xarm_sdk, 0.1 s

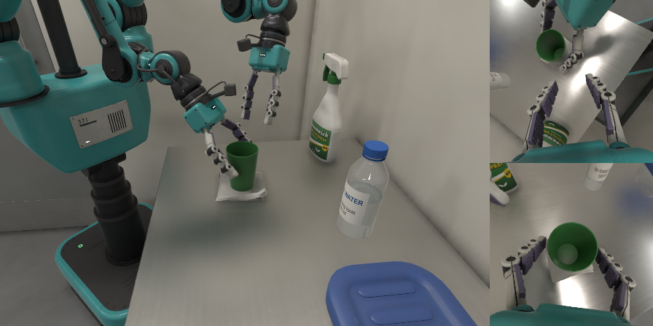R 593 74 71, 61 18 -77, 28 -96 0, 96. L 556 178 142, 7 -40 -91, -100 2 -9, 59. Camera 954 -359 429, -53 65 -54, 78 63 0
right.set_servo_cartesian([592.6, 74.2, 70.9, 179.7, -39.7, 16.4])
right.set_gripper_position(707)
left.set_servo_cartesian([555.5, 178.2, 142.4, -174.7, -23.4, -93.1])
left.set_gripper_position(429)

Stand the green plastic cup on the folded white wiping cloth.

right.set_servo_cartesian([590.4, 73.1, 73.2, 179.7, -39.8, 16.4])
left.set_servo_cartesian([555.7, 178.2, 142.2, -174.7, -23.4, -93.1])
